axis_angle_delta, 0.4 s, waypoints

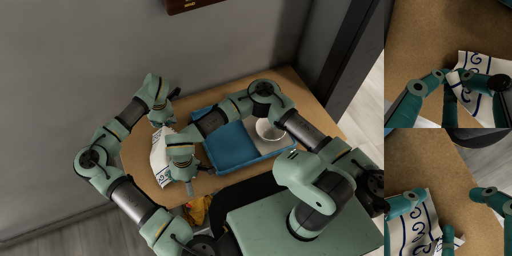R 341 167 33, -4 0 -100, -45 90 2, 62, tips 0 -39 147, 34 20 147, -34 20 147. L 574 177 75, 16 0 -99, -54 -84 -9, 2, tips 0 16 146, 5 2 148, -4 2 148. Base. Camera -74 246 1006, 53 -15 -84, -35 -94 -5

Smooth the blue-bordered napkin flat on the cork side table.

right position: -2.2 -1.9 4.0; rotation: -0.10 0.74 0.67 0.1; gripper: 7.2; thumb: 0.0 -0.4 0.0; index: 0.4 0.3 0.0; middle: -0.4 0.3 0.0
left position: 0.0 0.0 0.4; rotation: -0.34 -0.51 -0.79 0.2; gripper: 1.5; thumb: 0.0 -1.3 -0.6; index: -2.4 0.9 -1.6; middle: 2.2 0.9 -1.5
base: 0.0 0.1 0.0
